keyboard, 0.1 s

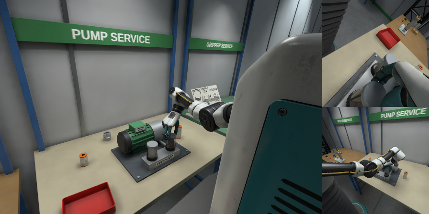R 76 458 758, -1 100 0, -65 0 -76, 49, tips 18 14 124, 24 78 125, 6 78 125, -10 42 56, -22 42 51. Base. Camera 593, 1 35 94, 100 -4 0

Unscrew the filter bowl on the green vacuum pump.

> x15
